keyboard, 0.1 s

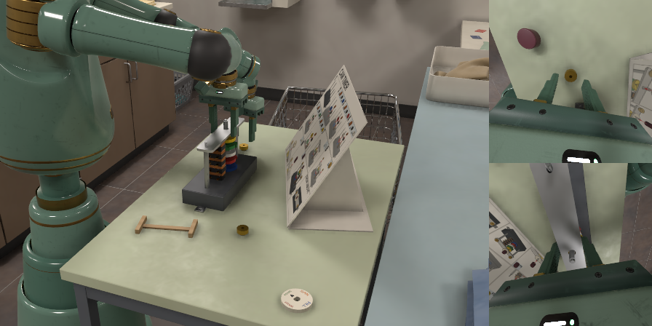R -49 512 1227, 0 100 0, -94 0 35, 42. L 1 614 1434, 0 100 0, 84 0 -55, 46. Base. Camera 662, 0 44 90, 100 0 0

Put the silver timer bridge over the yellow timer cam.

R> z12
